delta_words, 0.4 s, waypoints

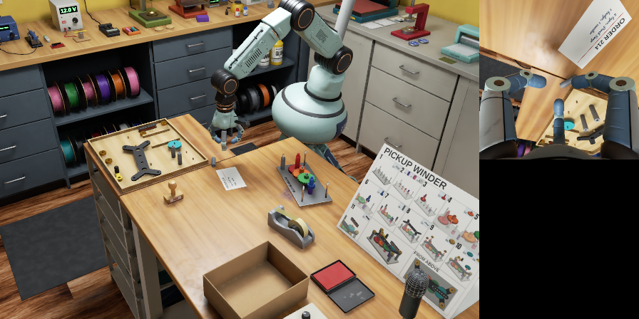R -44 942 1482, 0 100 -1, -90 0 -44, 43, tips 0 -30 132, 25 15 132, -25 14 132. Base. Camera 1824, 0 56 83, 100 -1 0

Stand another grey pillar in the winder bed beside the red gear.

R left 48 down 42 away 1 cw 27 open 1t500500500i501501500m499500500
